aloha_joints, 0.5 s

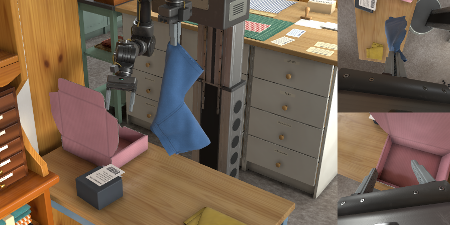R joints -8 9 -22 120 -25 -69 18, 416 -93 182, 53 30 -79, 53 -85 3, 80. L joints 130 30 -114 122 -69 27 91, 441 203 530, 0 -1 -100, -100 -1 0, 3. Torso joints 932. Base. Camera 1638 1184 1109, -67 -57 -47, -64 77 0
[2.267, 0.516, -1.991, 2.132, -1.198, 0.478, 1.585, 0.03, -0.136, 0.152, -0.378, 2.088, -0.431, -1.212, 0.319, 0.73, 0.932, 0.000, 0.000, 0.000]

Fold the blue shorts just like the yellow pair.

[2.268, 0.516, -1.991, 2.131, -1.198, 0.479, 1.583, 0.00, -0.081, 0.188, -0.336, 2.021, -0.706, -0.902, 0.359, 0.73, 0.931, 0.000, 0.000, 0.000]
